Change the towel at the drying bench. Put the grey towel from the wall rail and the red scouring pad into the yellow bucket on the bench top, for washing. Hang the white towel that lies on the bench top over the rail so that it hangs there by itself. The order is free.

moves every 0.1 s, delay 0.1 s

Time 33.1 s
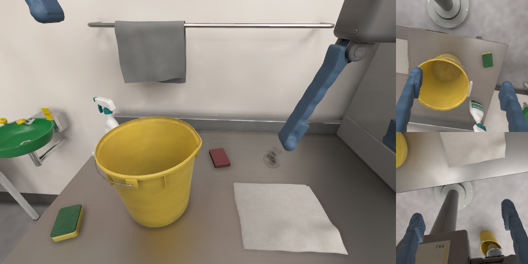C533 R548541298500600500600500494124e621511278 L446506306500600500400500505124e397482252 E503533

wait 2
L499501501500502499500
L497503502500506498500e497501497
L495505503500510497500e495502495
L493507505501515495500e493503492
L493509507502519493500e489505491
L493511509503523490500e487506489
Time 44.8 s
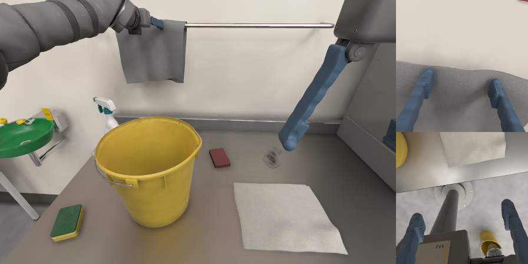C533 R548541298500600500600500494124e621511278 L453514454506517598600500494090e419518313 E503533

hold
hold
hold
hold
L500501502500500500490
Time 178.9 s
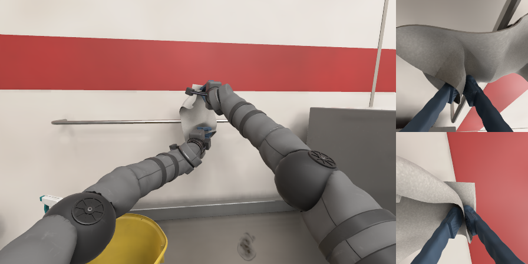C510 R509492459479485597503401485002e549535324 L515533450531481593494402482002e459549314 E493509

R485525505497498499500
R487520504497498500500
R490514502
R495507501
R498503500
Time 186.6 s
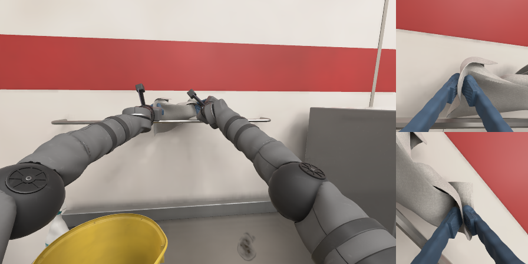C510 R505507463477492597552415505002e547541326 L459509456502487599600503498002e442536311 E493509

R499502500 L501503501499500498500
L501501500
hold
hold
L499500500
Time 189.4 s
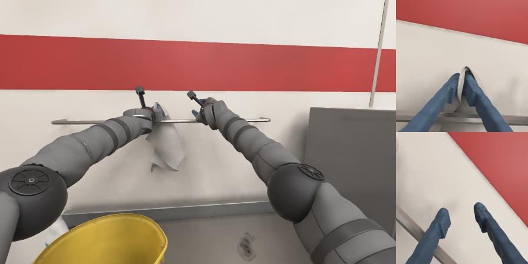C510 R505508463476493597553416507040e547541326 L459510456502488599600500498002e442537312 E493509

hold
hold
hold
hold
hold
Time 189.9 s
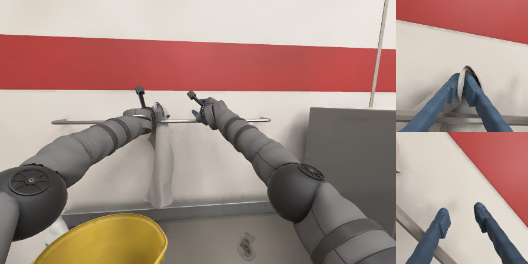C510 R505508463476493597553416507040e547541326 L459510456502488599600500498002e442537312 E493509

hold
hold
hold
hold
hold
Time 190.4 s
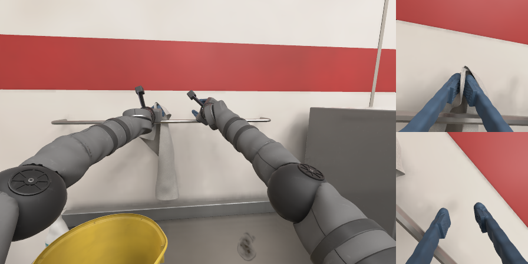C510 R505508463476493597553416507040e547541326 L459510456502488599600500498002e442537312 E493509

hold
hold
hold
hold
hold
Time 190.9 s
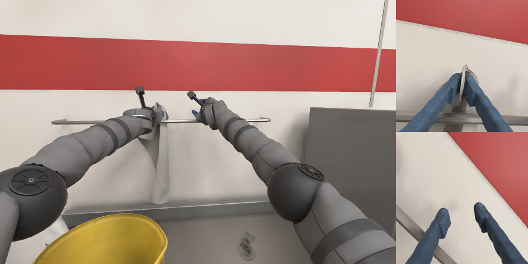C510 R505508463476493597553416507040e547541326 L459510456502488599600500498002e442537312 E493509

hold
hold
hold
hold
hold
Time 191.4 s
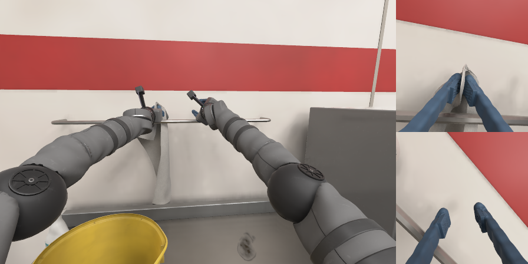C510 R505508463476493597553416507040e547541326 L459510456502488599600500498002e442537312 E493509

hold
hold
hold
hold
hold
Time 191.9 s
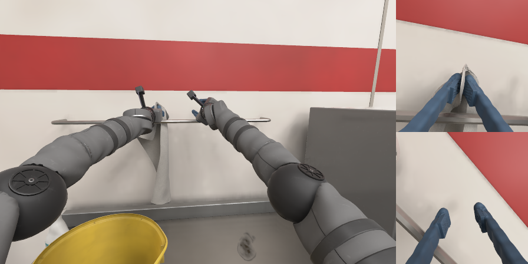C510 R505508463476493597553416507040e547541326 L459510456502488599600500498002e442537312 E493509

hold
hold
hold
hold
hold
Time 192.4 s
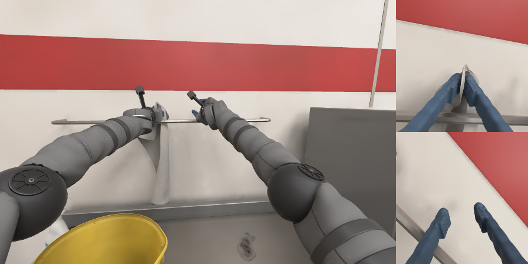C510 R505508463476493597553416507040e547541326 L459510456502488599600500498002e442537312 E493509

hold
hold
hold
hold
hold
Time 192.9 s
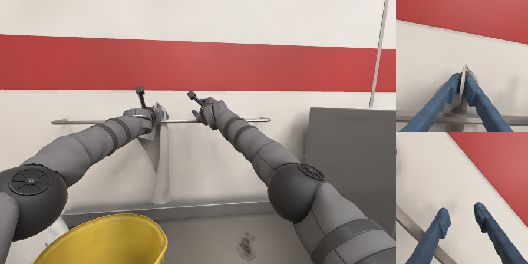C510 R505508463476493597553416507040e547541326 L459510456502488599600500498002e442537312 E493509

hold
hold
hold
hold
hold
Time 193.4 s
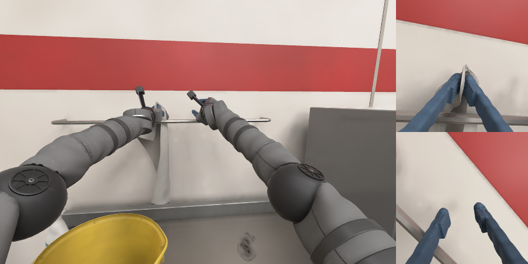C510 R505508463476493597553416507040e547541326 L459510456502488599600500498002e442537312 E493509

hold
hold
hold
hold
hold
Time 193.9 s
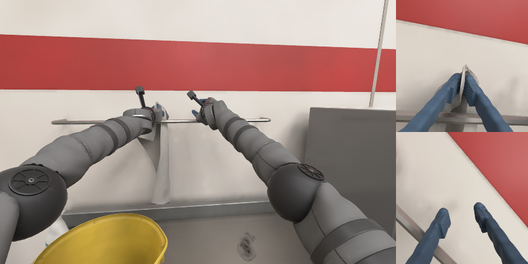C510 R505508463476493597553416507040e547541326 L459510456502488599600500498002e442537312 E493509

hold
hold
hold
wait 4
R503499493500499498540 L501500497500500503500
R507500484500499497500 L502501493499500507500
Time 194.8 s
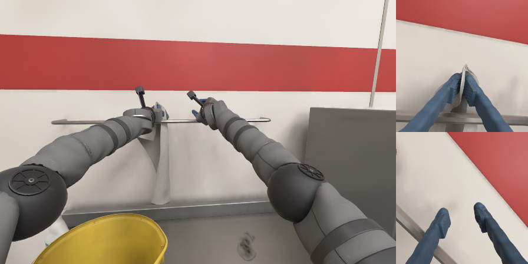C510 R505508463476493597553416507040e547541326 L459510456502488599600500498002e442537312 E493509

R514501471500498494500 L503501487498499512500
R518502461500497493500 L504502482497499515500
R523507455500495490500 L504505478496499518500
R529514453500493488500e583510489 L505508476495500520500e470475483
R534525458500490486500 L506512476494500521500e474478484
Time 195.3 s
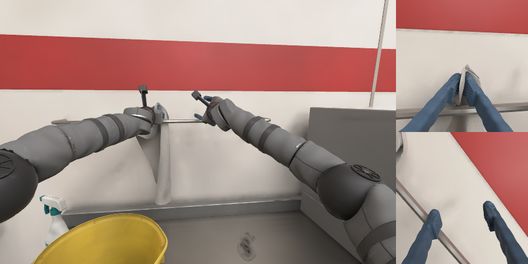C510 R510509451474494596546412507080e574542327 L460511451502491600599516499002e433529308 E493509

R538534466500488484500 L506516478493500522500e478482485
R539541474500487484500 L505522481493501522500e481487488
R540546479500486484500 L504528484492501522500e486490490
R540548482500486484500 L504536488491502521500e488496494
R540547482500486484500 L504542492491502519500e489502498
